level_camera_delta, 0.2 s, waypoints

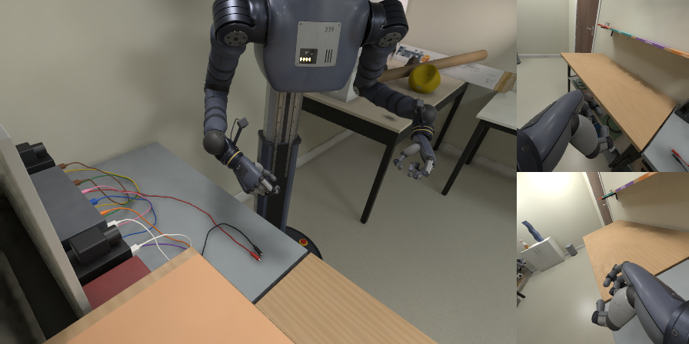R 92 563 709, 83 53 15, 18 0 -98, 15, tips 17 25 106, 18 68 107, 6 44 74, -10 40 66, -21 39 59. L 457 517 733, -68 64 -35, -45 0 89, 11, tips 18 -29 107, 17 -65 108, 6 -43 74, -10 -40 66, -21 -39 59. Base. Camera 786, 4 59 81, 100 -6 0

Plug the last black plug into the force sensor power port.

R500501499500501501501t499500500i499502500m500500499r500500500l499500499 L500500499500500500501t500500500i500500500m500499499r500500500l500500499 B500500500
